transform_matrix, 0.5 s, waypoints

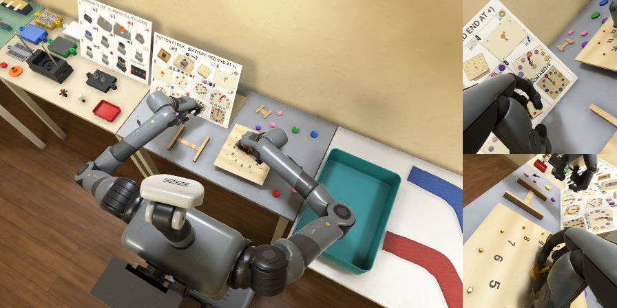R 525 54 43, -1 0 -100, 18 98 0, 12, tips 17 26 107, 26 64 108, 6 44 71, -13 40 63. L 529 330 109, 0 0 -100, -96 27 0, 12, tips 17 -27 107, 26 -66 109, 6 -44 75, -13 -40 67. Base. Camera -41 -221 1283, 38 24 -89, 48 -88 -4
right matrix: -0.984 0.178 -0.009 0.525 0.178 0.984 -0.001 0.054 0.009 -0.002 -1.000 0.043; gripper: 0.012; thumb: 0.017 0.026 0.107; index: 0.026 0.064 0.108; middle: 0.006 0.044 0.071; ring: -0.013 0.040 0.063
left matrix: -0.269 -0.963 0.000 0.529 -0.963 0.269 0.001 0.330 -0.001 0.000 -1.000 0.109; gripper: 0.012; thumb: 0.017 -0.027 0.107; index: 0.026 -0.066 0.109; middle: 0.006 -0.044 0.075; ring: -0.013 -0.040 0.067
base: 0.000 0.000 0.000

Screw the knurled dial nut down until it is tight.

right matrix: -0.505 0.863 -0.003 0.525 0.863 0.505 0.001 0.051 0.002 -0.002 -1.000 0.042; gripper: 0.000; thumb: 0.019 0.041 0.102; index: 0.025 0.052 0.102; middle: 0.006 0.044 0.065; ring: -0.013 0.041 0.058
left matrix: -0.269 -0.963 -0.001 0.529 -0.963 0.269 0.000 0.330 0.000 0.001 -1.000 0.109; thumb: 0.017 -0.026 0.107; middle: 0.006 -0.043 0.075
